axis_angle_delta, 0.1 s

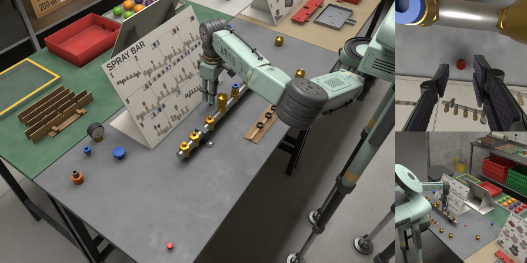R 624 189 51, 0 0 -100, -9 100 0, 33. Base. Camera 177 935 830, 37 -55 -75, -83 -56 0

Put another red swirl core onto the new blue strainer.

position: 0.1 0.0 -1.0; rotation: -0.01 -0.07 1.00 5.8
